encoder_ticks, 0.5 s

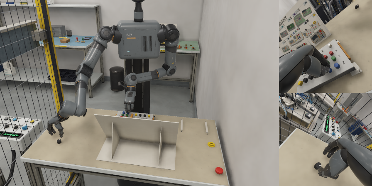R joints 23 35 -20 61 11 -99 126, 515 -516 69, 0 0 -100, -50 -86 0, 45, tips 17 16 123, 26 78 125, 6 78 124, -13 40 66. L joints -14 9 -71 103 -42 -71 63, 282 -94 63, 0 0 -100, -99 17 0, 0, tips 16 -43 123, 24 -51 125, 6 -48 123, -13 -40 64. Torso joints 815. Camera 1590 -121 863, -89 7 -45, 8 100 0
2313,2445,1820,2739,2174,921,3477,45,17,16,123,26,78,125,6,78,124,-13,40,66,1893,2148,1235,3218,1574,1240,2766,0,16,-43,123,24,-51,125,6,-48,123,-13,-40,64,815

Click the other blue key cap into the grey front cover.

2314,2444,1820,2736,2174,922,3477,45,17,16,123,26,78,125,6,77,124,-13,40,67,1893,2150,1235,3203,1572,1251,2777,0,18,-54,118,23,-42,122,6,-43,121,-13,-41,60,815
